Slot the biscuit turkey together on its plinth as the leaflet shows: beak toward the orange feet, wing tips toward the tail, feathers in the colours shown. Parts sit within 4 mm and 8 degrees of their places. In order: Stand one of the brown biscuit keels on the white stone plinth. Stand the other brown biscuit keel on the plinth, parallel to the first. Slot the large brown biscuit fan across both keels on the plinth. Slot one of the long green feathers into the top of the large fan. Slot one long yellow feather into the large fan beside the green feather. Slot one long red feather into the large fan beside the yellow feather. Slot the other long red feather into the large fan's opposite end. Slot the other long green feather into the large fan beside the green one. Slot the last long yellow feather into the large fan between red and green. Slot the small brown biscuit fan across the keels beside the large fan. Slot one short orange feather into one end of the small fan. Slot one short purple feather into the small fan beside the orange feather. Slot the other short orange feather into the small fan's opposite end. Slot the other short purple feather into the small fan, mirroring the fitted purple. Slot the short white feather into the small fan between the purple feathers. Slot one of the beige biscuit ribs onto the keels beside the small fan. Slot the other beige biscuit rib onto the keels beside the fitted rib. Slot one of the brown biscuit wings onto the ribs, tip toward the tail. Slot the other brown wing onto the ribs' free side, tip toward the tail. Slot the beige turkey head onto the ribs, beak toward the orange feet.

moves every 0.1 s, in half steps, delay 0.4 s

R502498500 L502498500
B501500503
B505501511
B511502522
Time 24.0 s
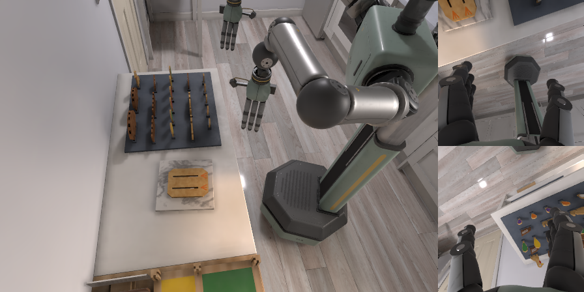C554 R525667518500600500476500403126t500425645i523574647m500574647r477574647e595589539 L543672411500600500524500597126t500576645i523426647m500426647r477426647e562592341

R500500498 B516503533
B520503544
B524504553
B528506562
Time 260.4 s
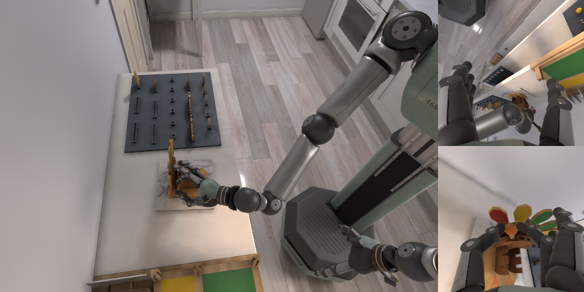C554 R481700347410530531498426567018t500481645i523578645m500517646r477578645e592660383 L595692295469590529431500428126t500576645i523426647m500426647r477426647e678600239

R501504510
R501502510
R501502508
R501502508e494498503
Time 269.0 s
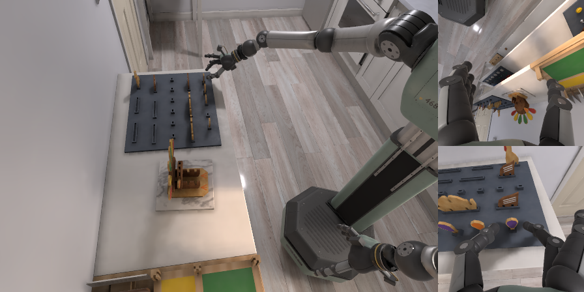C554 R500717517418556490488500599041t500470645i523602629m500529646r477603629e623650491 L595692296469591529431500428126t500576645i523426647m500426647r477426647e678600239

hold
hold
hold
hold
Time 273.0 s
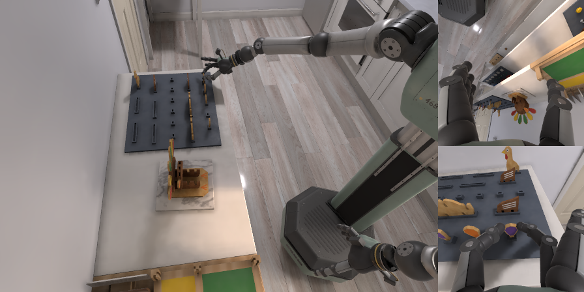C554 R496720517412547489487500599019t500480645i523598633m500517646r477598633e616653486 L595692296469591529431500428126t500576645i523426647m500426647r477426647e678600239

Ri500497502r500500499
R502494500t500504499m500495498r500498501
R502492500i500498501r500496502
R502488500r500497502
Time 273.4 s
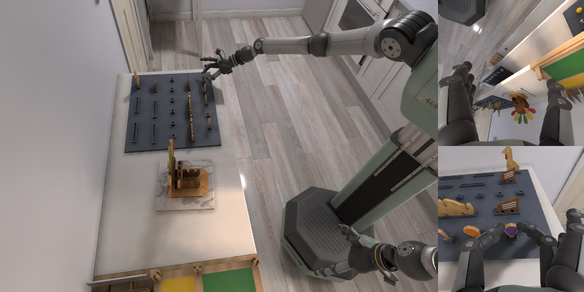C554 R496720517412547489487500599019t500480645i523593636m500517646r477593637e616653486 L595692296469591529431500428126t500576645i523426647m500426647r477426647e678600239

R502484498i500498501r500497502
R504480498
R504478500i500498501r500498501
R508470501m500494498r500498501
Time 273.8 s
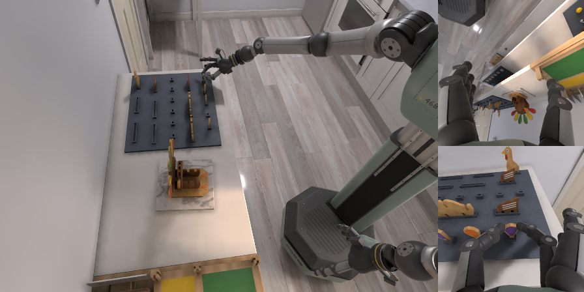C554 R495720517412547489487500599018t500481644i523590639m500517646r477591638e617652487 L595692296469591529431500428126t500576645i523426647m500426647r477426647e678600239

R514462498t500504499i500498501r500498501
R523448489e547492521
R528434479502500502500i500498501r500498501
R526440459506500501500i500498501m500493498
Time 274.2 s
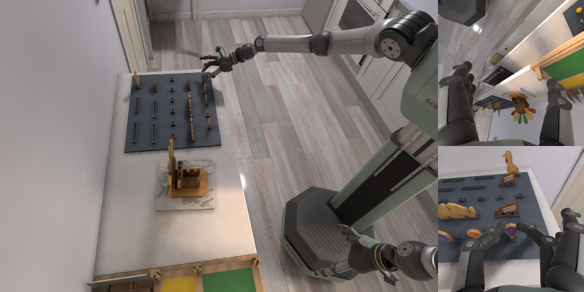C554 R495716517412547489487500599018t500481644i523588640m500517646r477588640e619652488 L595692296469591529431500428126t500576645i523426647m500426647r477426647e678600239

R515460438506500501500t500505499i500498502m500492498r500498502
R504474423506502501500i500497502m500492497r500497502
R495480420504502502500t500506498i500496502m500492497r500496502e521520488
R497482416504500502500i500496502m500491497r500496502
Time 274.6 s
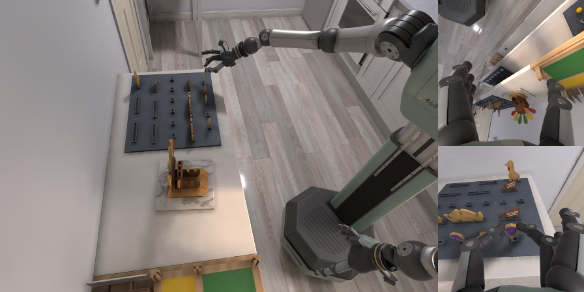C554 R499706515412547489487499599018t500481645i523586640m500517646r477586640e629651492 L595692296469591529431500428126t500576645i523426647m500426647r477426647e678600239

R501484415506500501500t500507498i500496502r500496502
R501484413506500501500
R501486413506500501500i500497501r500497501e502518486
R501486413506500501500
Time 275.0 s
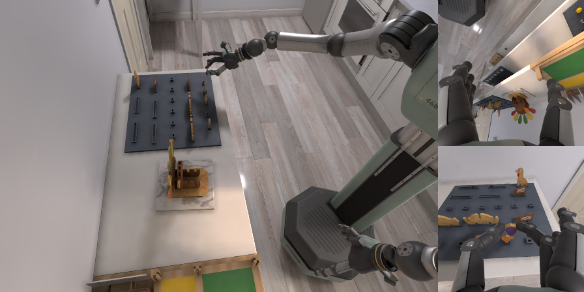C554 R500699500412547492488494599017t500481645i523583643m500516646r477583643e637655490 L595692296469591529431500428126t500576645i523426647m500426647r477426647e677600239

R501488415504502502500
R501486415504502502500
R501486415506500501500e488514483
R501486413506500501500
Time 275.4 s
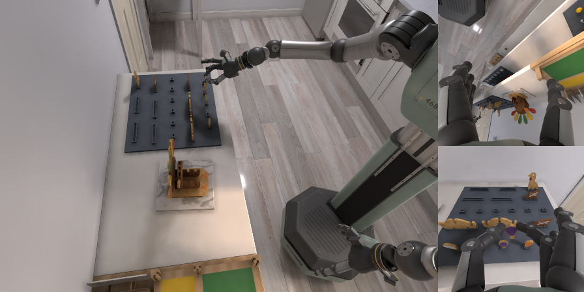C554 R499697481412547495489489599017t500482645i523579644m500516646r477579644e640659486 L595692296469591529431500428126t500576645i523426647m500426647r477426647e677600239

R498484412506500501500
R497484414506502501500e471518477
R497484414
R499486416504500502500
